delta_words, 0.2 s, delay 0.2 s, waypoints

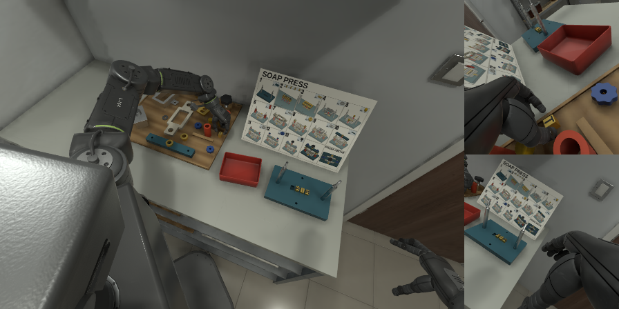R 375 503 53, -21 96 19, 31 -12 94, 81, tips 13 -10 103, 18 89 104, 3 90 105, -11 90 102, -24 88 86. L -22 711 587, -7 98 -16, -92 0 39, 14, tips 13 -20 105, 13 -59 105, 5 -36 62, -8 -34 56, -18 -33 50. Base. Camera 753, 3 83 55, 100 -4 0

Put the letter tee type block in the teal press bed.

R right 0 tipaway 0t500500500 L down 10 near 1 tipaway 0 close 4t500495500i500503500m500500499r500499499l500500499 B500500500
